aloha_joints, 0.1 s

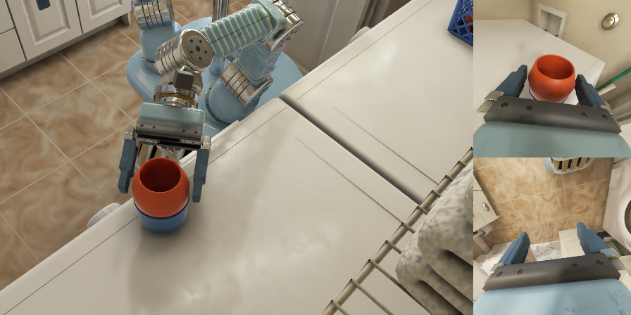R joints -51 9 -34 75 -15 103 14, 424 -202 905, 0 0 -100, 0 100 0, 94. L joints 3 8 1 67 -71 43 -130, 610 510 1054, 74 62 -26, 64 -77 0, 94. Torso joints 254. Camera 839 819 1645, -47 -37 -80, -70 71 9
[0.050, 0.145, 0.014, 1.162, -1.231, 0.749, -2.260, 1.00, -0.891, 0.155, -0.595, 1.318, -0.254, 1.792, 0.252, 1.00, 0.254]

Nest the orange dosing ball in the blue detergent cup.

[0.026, 0.098, 0.021, 1.227, -1.266, 0.772, -2.222, 1.00, -0.891, 0.155, -0.595, 1.318, -0.255, 1.792, 0.252, 1.00, 0.254]
